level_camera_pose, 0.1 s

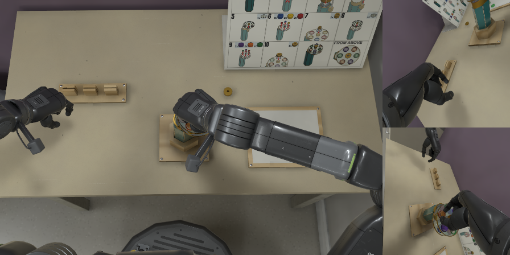R 5 873 290, 4 100 7, -75 -2 66, 4, tips 15 34 124, 16 61 125, 7 45 63, -11 43 56, -22 42 51. L -328 963 334, -1 100 0, -65 -1 -76, 13, tips 15 -27 125, 15 -67 125, 7 -44 74, -10 -40 66, -21 -39 60. Base. Camera 1091, 1 95 31, 100 -1 0
R501718323504600507425498566004t500500500i500500500m500500500r500500500l500500500 L418741333499600500435499424013t500500500i500500500m500500500r500500500l500500500 B500500500

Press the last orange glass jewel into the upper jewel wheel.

R501719322504600507425498566000t501513496i502488496 Li500501500
